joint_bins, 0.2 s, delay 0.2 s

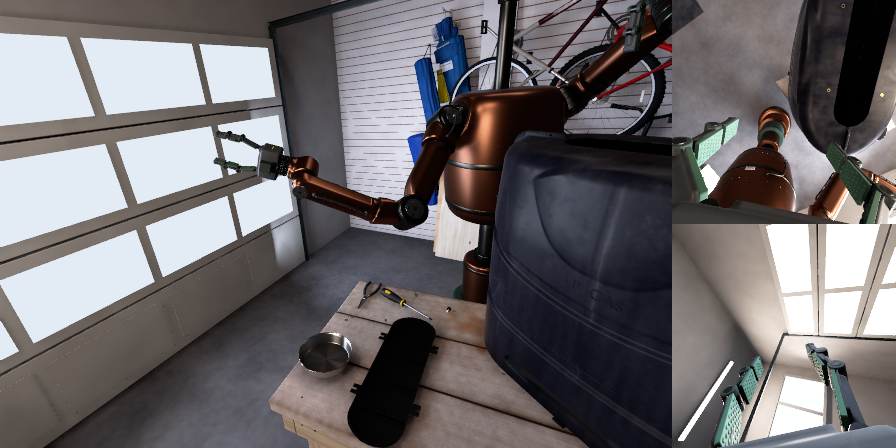R joints 34 35 91 85 -62 -7 100, 92 -1013 1525, -18 -92 35, -29 -29 -91, 76. L joints 126 34 -66 67 123 -115 72, 510 -16 1671, 0 0 -100, 0 -100 0, 138. Torso joints 680. Camera 1146 -848 1656, -91 14 -38, 19 98 -10

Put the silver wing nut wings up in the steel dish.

110 126 116 131 130 118 119 135 128 128 128 128 128 128 128 255 128
